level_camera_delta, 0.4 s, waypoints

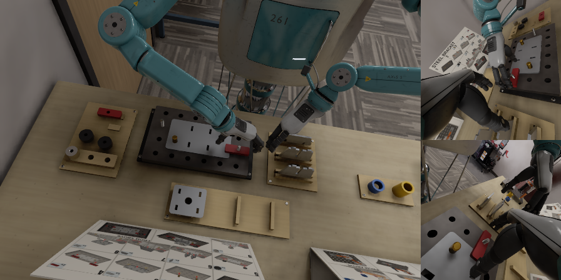R 153 724 393, 1 100 -1, 99 -1 -12, 96, tips 15 -12 123, 22 101 126, 4 101 125. L 270 661 389, 0 100 0, 74 0 67, 83, tips 15 2 125, 24 -96 125, 7 -96 125. Base. Camera 800, 8 87 48, 100 -10 0

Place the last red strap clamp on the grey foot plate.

R430480521501537500497t500504501i500500500m500500500 L500500500500500500499t500500500i500500500m500500500 B500500500
